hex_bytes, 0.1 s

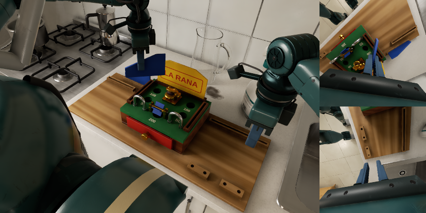R 217 396 321, 0 100 0, 55 0 83, 22. L -54 404 614, 0 100 0, -12 0 99, 5. Base. Camera 1515, 1 69 72, 100 -2 0

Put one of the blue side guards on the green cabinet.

800800800800800800CBB7566F779A7FC8056BAFFF800800800
